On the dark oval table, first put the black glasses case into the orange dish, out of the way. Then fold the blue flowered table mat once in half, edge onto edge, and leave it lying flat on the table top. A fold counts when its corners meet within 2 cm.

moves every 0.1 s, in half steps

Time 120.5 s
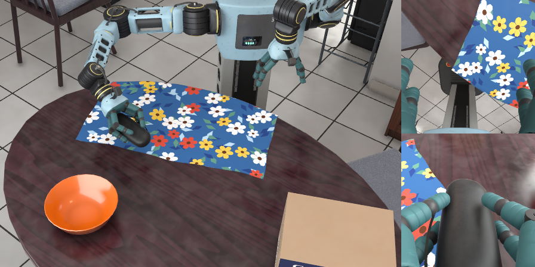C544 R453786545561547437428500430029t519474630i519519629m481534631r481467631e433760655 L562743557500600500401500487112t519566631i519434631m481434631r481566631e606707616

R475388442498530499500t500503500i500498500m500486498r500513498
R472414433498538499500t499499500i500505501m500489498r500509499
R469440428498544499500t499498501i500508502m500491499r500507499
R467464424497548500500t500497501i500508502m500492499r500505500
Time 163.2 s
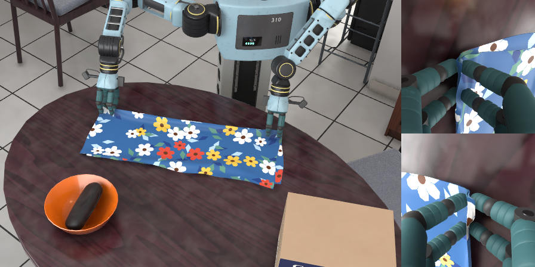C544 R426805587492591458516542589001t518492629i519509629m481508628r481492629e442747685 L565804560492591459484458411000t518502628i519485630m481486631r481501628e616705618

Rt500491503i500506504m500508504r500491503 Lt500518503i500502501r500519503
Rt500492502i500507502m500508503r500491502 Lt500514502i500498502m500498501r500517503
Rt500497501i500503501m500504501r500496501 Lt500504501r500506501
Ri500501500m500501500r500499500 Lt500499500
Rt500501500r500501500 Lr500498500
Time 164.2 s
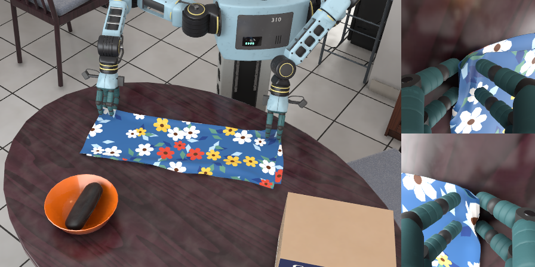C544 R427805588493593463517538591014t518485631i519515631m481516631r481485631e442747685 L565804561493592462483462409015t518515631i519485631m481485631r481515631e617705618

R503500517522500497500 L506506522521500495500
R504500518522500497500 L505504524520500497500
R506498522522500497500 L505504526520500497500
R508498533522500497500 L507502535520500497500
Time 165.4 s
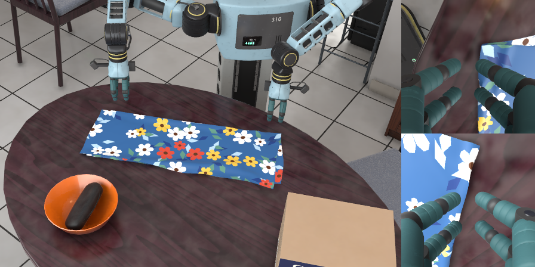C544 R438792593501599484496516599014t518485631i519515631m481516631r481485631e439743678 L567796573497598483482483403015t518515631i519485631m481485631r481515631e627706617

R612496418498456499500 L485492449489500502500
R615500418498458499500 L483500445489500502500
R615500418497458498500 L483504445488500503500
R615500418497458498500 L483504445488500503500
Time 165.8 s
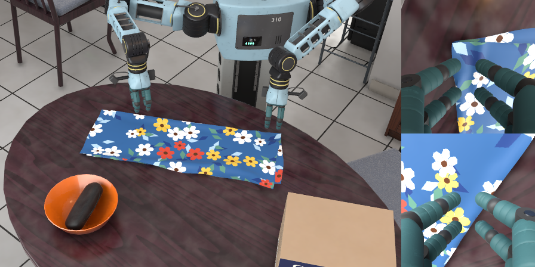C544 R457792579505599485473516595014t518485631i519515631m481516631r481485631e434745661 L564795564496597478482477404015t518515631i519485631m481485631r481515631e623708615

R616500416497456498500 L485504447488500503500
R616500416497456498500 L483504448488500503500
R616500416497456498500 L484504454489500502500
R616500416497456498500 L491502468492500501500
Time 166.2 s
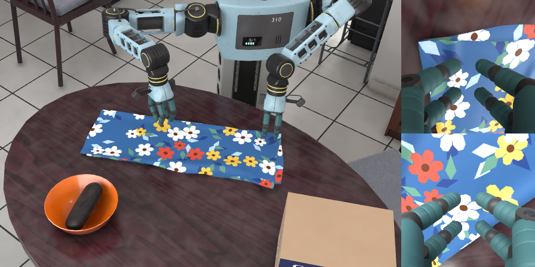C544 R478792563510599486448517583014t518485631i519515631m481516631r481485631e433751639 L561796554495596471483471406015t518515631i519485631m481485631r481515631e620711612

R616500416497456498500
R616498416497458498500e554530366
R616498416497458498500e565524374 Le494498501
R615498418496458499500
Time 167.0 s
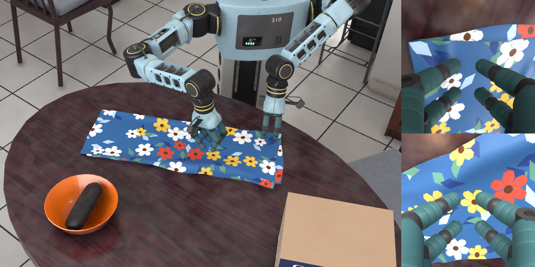C544 R515793535518598492415519549014t518485631i519515631m481516631r481485631e456759598 L560796553495595470483469406015t518515631i519485631m481485631r481515631e618711612

R625504438496464499500
R630504454496470499500
R635506468496476499500
R638508475496480499500
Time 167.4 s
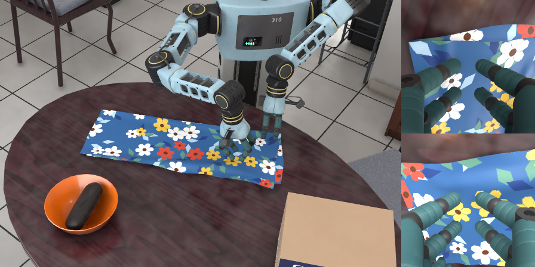C544 R537794528519598495408520534014t518485631i519515631m481516631r481485631e475759587 L560796553495595470483469406015t518515631i519485631m481485631r481515631e618711612

R640508479496480499500
R639508480496480499500
R635508482496482499500
R622506483496484499500
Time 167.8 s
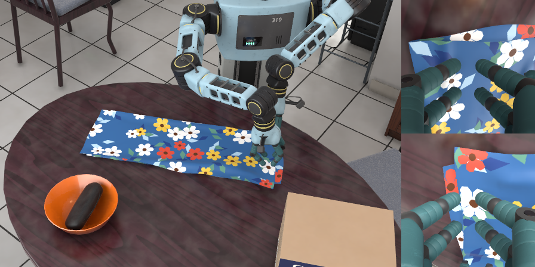C544 R559796524520598497405520523014t518485631i519515631m481516631r481485631e495757582 L560796553495595470483469406015t518515631i519485631m481485631r481515631e618711612

R602506486497486498500
R566502491
hold
L499498502
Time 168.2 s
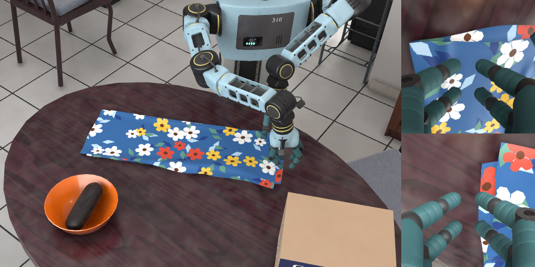C544 R570796523521598497404521518014t518485631i519515631m481516631r481485631e509755582 L561796553495595470483469406015t518515631i519485631m481485631r481515631e618711612

R500498500497500500500
R500500500
hold
hold
hold
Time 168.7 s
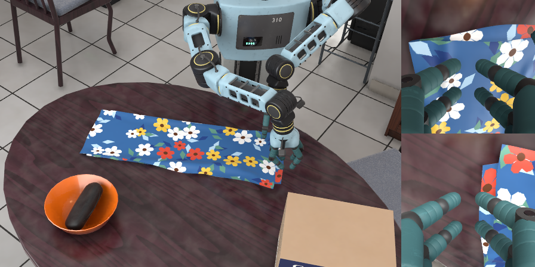C544 R570796522520598496404521518014t518485631i519515631m481516631r481485631e510755582 L560796553495595470483469406015t518515631i519485631m481485631r481515631e618711612

hold
hold
R499498502
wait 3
R498520503 L500518500
R498540503 L500536497
R498550503 L498546496
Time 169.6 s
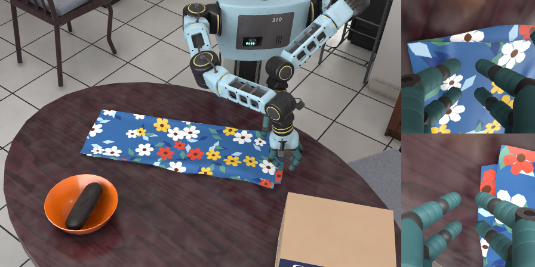C544 R570799522520598496404521518014t518485631i519515631m481516631r481485631e509756582 L560798552495595470483469406015t518515631i519485631m481485631r481515631e618712611

R498546503 L500542497
R498536503 L500534500
R499530504 L502528501
R499520504
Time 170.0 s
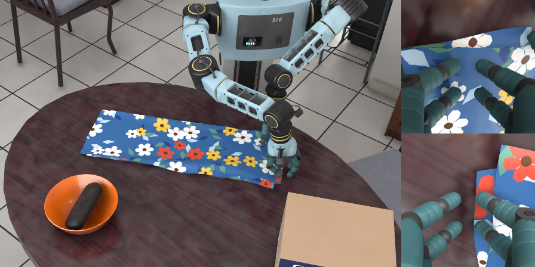C544 R570806522520598496404521518014t518485631i519515631m481516631r481485631e508760582 L560805552495595470483469406015t518515631i519485631m481485631r481515631e616715609

R500510503
L500506500
hold
hold
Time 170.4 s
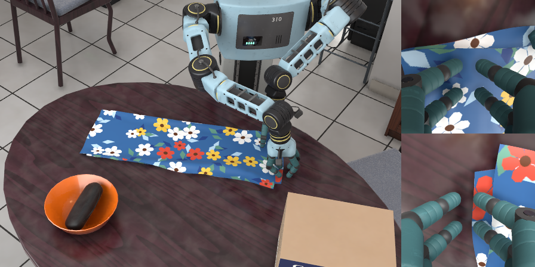C544 R569806523520598496404521518012t518485631i519513630m481514630r481485631e508760582 L560806552495595470483469406013t518515631i519486631m481486630r481515631e616715609

Ri500503501 L502504507i500498501
Rm500502502 L505504514i500497501m500498501
Rm500503502 L506504519m500497501
Ri500504502 L505504524
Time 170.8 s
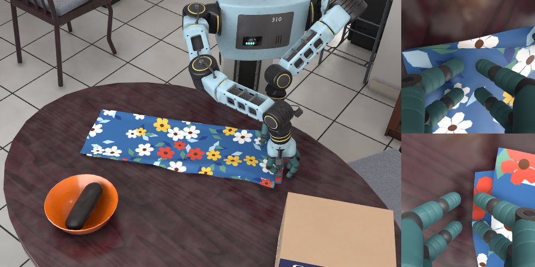C544 R569806523520598496404520518012t518485631i519513630m481513630r481485631e508760582 L561806554495595469483469407011t518515631i519488630m481488630r481515631e616714610

Rm500504502 L505504524i500495501m500495501
L505504524i500494502m500495502
Ri500504502m500504502 Li500493502m500494502
Ri500505502m500505502 L505502511m500493502
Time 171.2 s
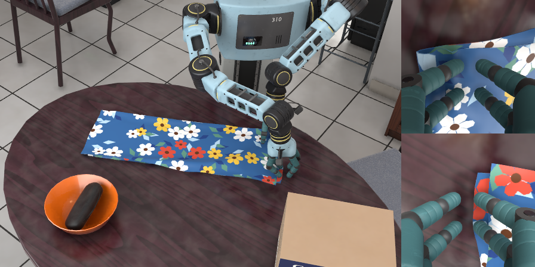C544 R569806523520598496404520518013t518485631i519514631m481514631r481485631e508760582 L561806557495595469483469407011t518515631i519488630m481488630r481515631e616712611

Li500492502m500492502
Lm500492503
Ri500505502m500505502 Li500492503m500492503
Li500492503
Rm500506502 L502504507m500492503
R504508501i500506503 L504506515i500492502
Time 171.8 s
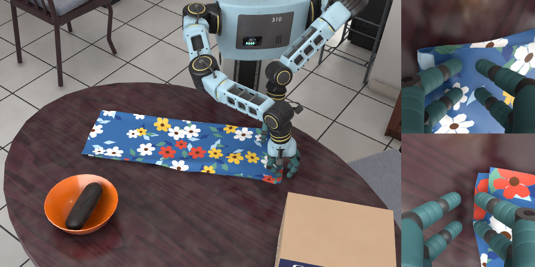C544 R570806523520598496404521518013t518485631i519514631m481514631r481485631e508760582 L561806557494595469483469407013t518515631i519486631m481486631r481515631e617712611

L503506522i500492502
R506508499m500506502 L505506526m500491502
R506510499i500505502 L507504528
R507510500 L507504528i500491502
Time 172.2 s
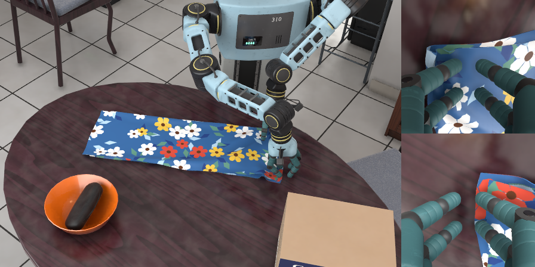C544 R570806523520598496404520518015t518485631i519516632m481516631r481485631e509759582 L562805560494595469483469407014t518515631i519486631m481486631r481515631e617710613

L506504522m500490502
Rm500504501 L504506515
Rm500503501 L503506510i500492502
Ri500503501
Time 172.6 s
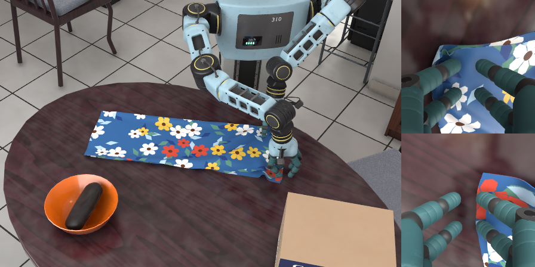C544 R570806523520598496404520518015t518485631i519516632m481517632r481485631e510759582 L562805563495595469483469407014t518515631i519485631m481485631r481515631e617709614

Rm500502501 Li500492503m500491503
hold
R503508500i500502501m500501501 L503502502t500504500i500488502m500487502r500504500
R503488500 L503490502i500487502m500486502
R502462501 L502476504i500487502m500486502
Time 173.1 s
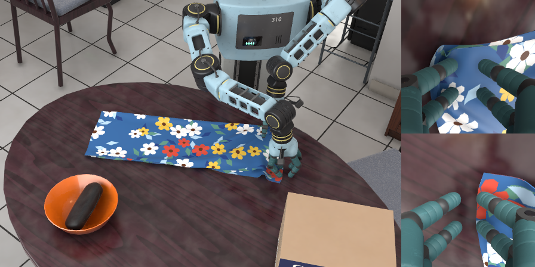C544 R571805522520598496404520518016t518485631i519517632m481518632r481485631e510759582 L562805563495595470483469406024t518519631i519479632m481479632r481518631e618709614

R485432504501502498500i500501500m500500501 L502464507i500489501
R462412512500506500500i500498499m500498499 L503458510503500500500i500495500
R426424520502514501500 L502464511508500499500i500505499m500505499
R396450523503520502500i500498499m500498499 L501478508514498498500i500508498m500509498
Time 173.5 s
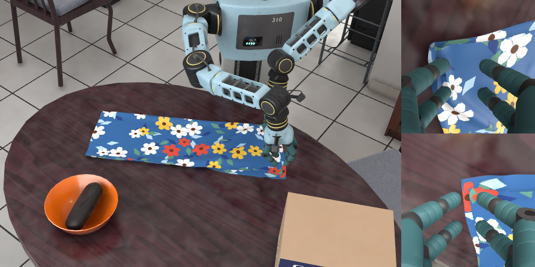C544 R564793524520598495405520522015t518485631i519516632m481516632r481485631e504755582 L563799564495596472483472406029t518519631i519474632m481474633r481519631e620707616

R375472525504524501500 L502486507517498497500i500508499
R365484528506526502500 L502490507517498497500i500505499m500505499
R363488531505526504500 L503488510517498497500
R364490534505526504500 L503490512517498497500
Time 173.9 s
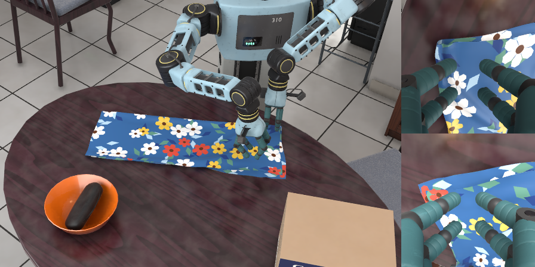C544 R542790528518598494409519536015t518485631i519516631m481516631r481485631e483756584 L563797566497598481484481403023t518519631i519480631m481480631r481519631e622709614

R364490537505528504500 L505490514518496496500
R366494543506532505500 L505490514518498496500
R369496553506536505500 L505490514518498496500
R373498561508540503500 L506490512517498497500
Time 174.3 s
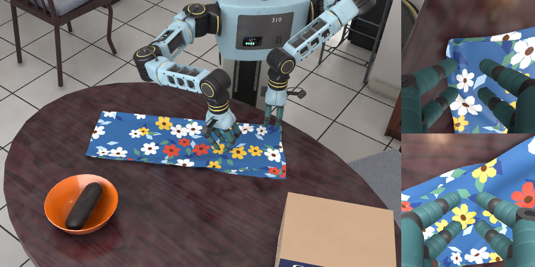C544 R520789535516598493417517553015t518485631i519516631m481516631r481485631e465757592 L564795568499600491485491402022t518519631i519481631m481480631r481519631e623711613

R376500568509542504500 L506490512517498497500
R379500570509544504500 L506492512516498499500
R381502571508544506500 L503494510511498498500
R381502571508544506500
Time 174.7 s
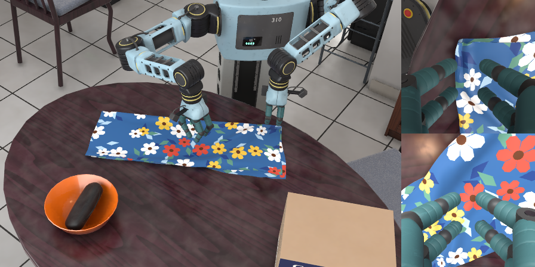C544 R500789546512599493432514572015t518485631i519516631m481516631r481485631e449757605 L564794569500600499486499401022t518519631i519481631m481480631r481519631e623712611

R380500573508544506500
R378500574508544506500
R380500573506544505500
R381500571506544505500
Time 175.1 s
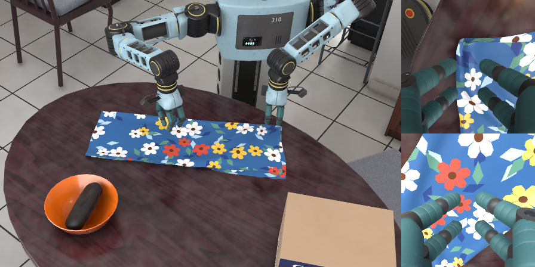C544 R480790557508599493452510587015t518485631i519516631m481516631r481485631e438755622 L564794569500600500486500401022t518519631i519481631m481480631r481519631e623713611

R381500571508544503500
R380500573509544504500
R380500573509544504500
R380500573506544505500
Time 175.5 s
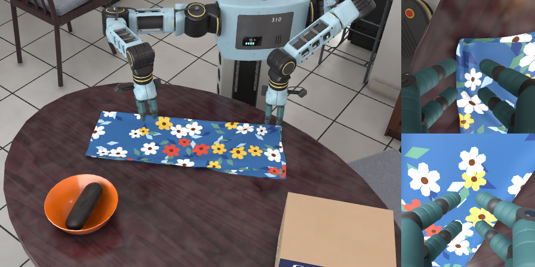C544 R460790569505600496474505597015t518485631i519516631m481516631r481485631e433751640 L564794569500600500486500401022t518519631i519481631m481480631r481519631e623713611

R381500571506544505500e495478591
R384500571506544505500e500484584
R388502569506542505500
R394508566506540505500
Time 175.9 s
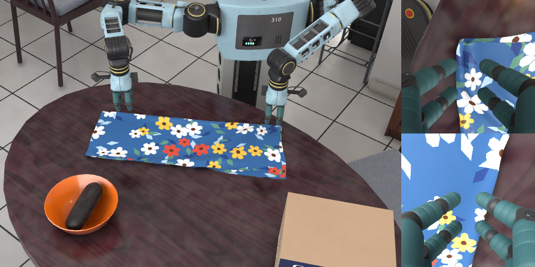C544 R440790580503600498499502600015t518485631i519516631m481516631r481485631e433747655 L564794569500600500486500401022t518519631i519481631m481480631r481519631e623713611

R408518561505534506500
R424526553504526505500
R451522536502516504500
hold
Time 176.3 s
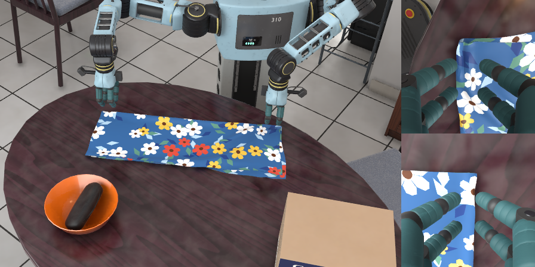C544 R429794587500600500513500599015t518485631i519516631m481516631r481485631e434745664 L564794569500600500486500401022t518519631i519481631m481480631r481519631e623713611

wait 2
R500498503
hold
R502500501t500488500i500511500m500511500r500488500 L503502502t500512500i500488500m500488500r500512500
R502506501t500481500i500518500m500518500r500481500 L503506502t500515500i500485500m500485500r500515500
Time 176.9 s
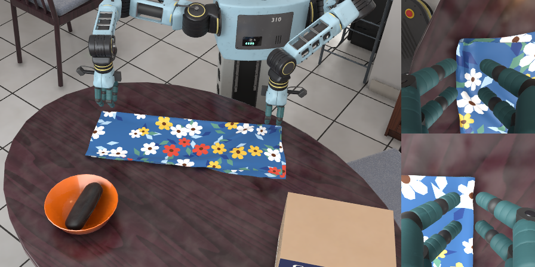C544 R428794588500600500514500599015t518484631i519516631m481516631r481485631e434745664 L564794569500600500486500401023t518520631i519480631m481480631r481520631e623713611

R503510500 L503512502
R502512501497500500500i500510500 L502514504497498500500
R503512500 L502514504
R502512501497498500500 L504514505m500499500
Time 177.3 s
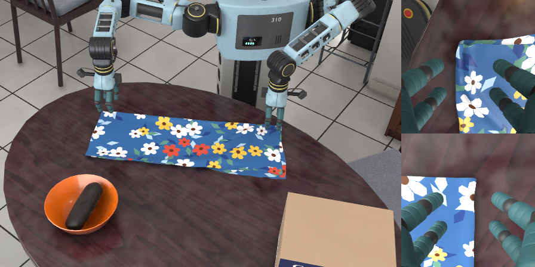C544 R428797588500600499514501599051t518466631i519533631m481533632r481467631e434745664 L564796570500600499487499401051t518534631i519466631m481466631r481534631e623713611

R502514501497498500500 L504514505497500500500
R503514500 L503514502497500500500
R503514500497500500500 L503514502497500500500
R502512501497500500500 L502514504497498500500
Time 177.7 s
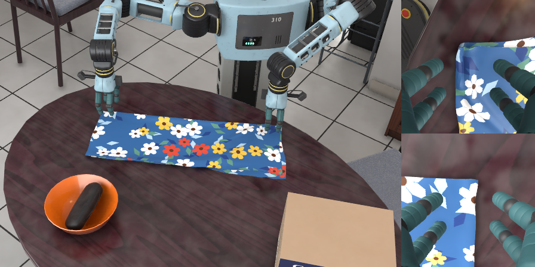C544 R428799587500600498513502599051t518466631i519534631m481533632r481466631e434745665 L565799570500600498487498401052t518534631i519466631m481466631r481534631e623713611

R502514501 L502514504
R502514501497498500500 L502514504
R502516501 L503516502497500500500
R502516501 L503518502e491502498
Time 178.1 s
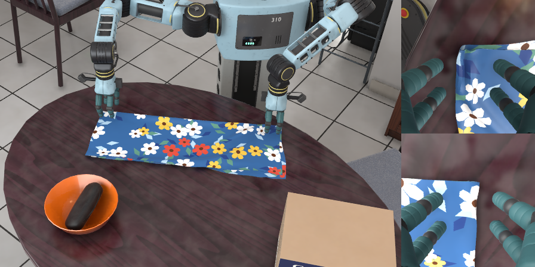C544 R428802587500600497512503599051t518466631i519534631m481534632r481466631e435745665 L565801570500600497488497401052t518534631i519466631m481466631r481534631e623714610

R502518501 L502520501e491502498
R502520501 L500520503
R502520501 L500520503
R502520501 L500520503
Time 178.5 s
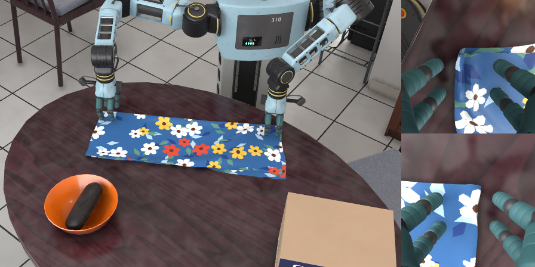C544 R428805587500600497512503599051t518466631i519534631m481534632r481466631e434745665 L565805570500600496487496401052t518534631i519466631m481466631r481534631e622714610

R502516501 L503518502
hold
hold
Ri500501500m500501500
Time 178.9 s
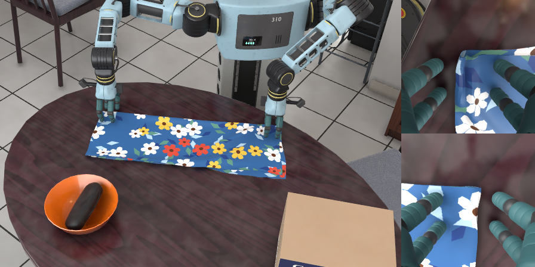C544 R428807587500600497512503599051t518466631i519533631m481533631r481466631e434745665 L565806570500600496487496401052t518534631i519466631m481467631r481534631e621715609

hold
hold
Rt500505500i500495500m500495500r500505500 Lt500495500i500505500m500505500r500495500
hold
R502504501t500505500r500505500 Lt500495500r500495500
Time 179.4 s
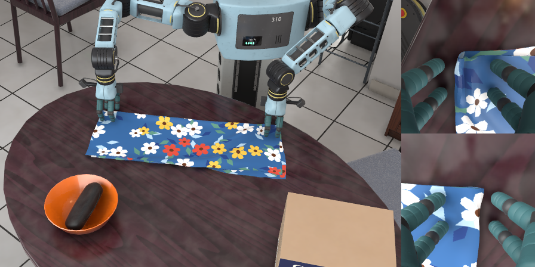C544 R428807587500600497512503599046t518469631i519532631m481532631r481470631e434745665 L565807571500600497488497401046t518530631i519468631m481468631r481530631e621715609

Rt500505500i500495500m500495500r500505500 Lt500495500i500505500m500505500r500495500
Rt500506500i500495500r500505500 Lt500495500i500505500r500495500
Ri500495500m500500501r500505500 Lt500495500i500500501m500500501r500495500
Rt500506500i500495500m500501500r500505500 Lt500495500i500499500r500495500
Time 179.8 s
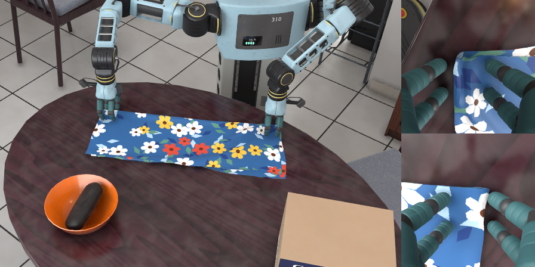C544 R428807587499600497512503599037t518474631i519528631m481531631r481475631e434745665 L565806570500600497488497401039t518524631i519469631m481468631r481525631e621715609

Rt500506500i500495500r500505500 Lt500495500r500495500
Rt500506500i500495500r500505500 Lt500495500r500495500
Rt500506500i500495500r500505500 Lt500495500r500495500
Rt500506500i500495500r500505500 Lt500495500r500495500
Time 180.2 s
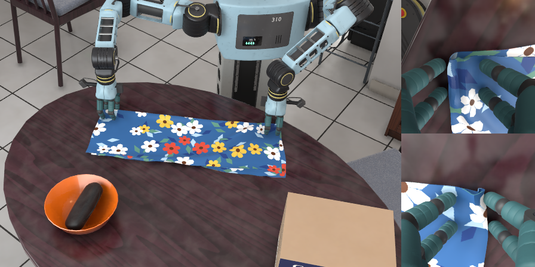C544 R428807587499600496512504599026t518481631i519523631m481532631r481480631e434745665 L565806570499600497488497401034t518518631i519469631m481468631r481519631e621715609

Rt500506500i500495500r500505500 Lt500495500r500495500
Rt500506500i500495500r500505500 Lt500495500r500495500
Rt500506500i500495500r500505500 Lt500495500r500495500
Rt500506500i500495500r500505500 Lt500495500r500495500
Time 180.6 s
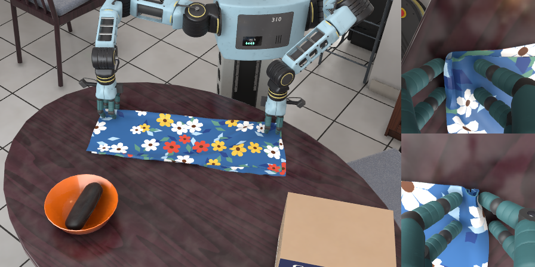C544 R428807587499600496512504599014t518487631i519518631m481532631r481486631e434745665 L565806570499600497488496401028t518513631i519469631m481467631r481514631e621715609

Rt500506500i500495500r500505500 Lt500495500r500495500
Rt500506500i500495500r500505500 Lt500495500r500495500
Rt500500499i500495500r500505500 Lt500495500m500501500r500495500
Rt500499500i500494500r500505500 Lt500495500r500495500
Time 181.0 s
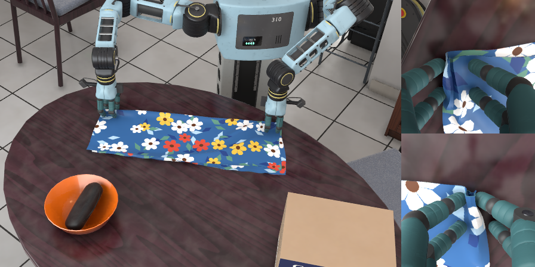C544 R428807587499600496512504599006t518491631i519514631m481532631r481491631e434745665 L565806570500600496488496401023t518507631i519469631m481467631r481509631e621715609

Ri500494500r500505500 Lt500495500r500495500
Ri500494500r500505500 Lt500495500r500495500
Ri500493499r500505500 Lt500496500r500495500
Ri500493499r500506500 Lt500495498i500509499m500509499r500492497
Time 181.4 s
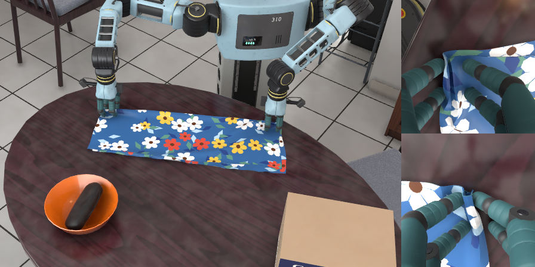C544 R428806587499600496512504599005t518489631i519510632m481532631r481496631e434745665 L565806570500600496487496401016t518501631i519469631m481467631r481502631e621715609

Ri500493499 Lt500484490i500530491m500530491r500476484
Ri500492499 Lt500475481i500544478m500546478r500465469
Rt500513494i500480490m500481496r500517490 Lt500475480i500542474m500544474r500467467
Rt500525486i500465475m500463486r500532475 L500502500m500541476r500469470
